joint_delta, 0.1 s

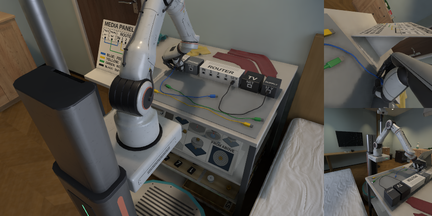R joints -10 40 104 -89 -41 34, 662 236 29, 38 3 -93, 1 100 4, 0, tips 24 53 155, 26 78 157, 9 61 105, -14 57 93, -30 55 84. Torso joints 545. Base. Camera -373 -469 797, 59 48 -65, 58 -81 -8

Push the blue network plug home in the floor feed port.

R501502497498499502500t502516492i503484491m500499495r500500496l501500496
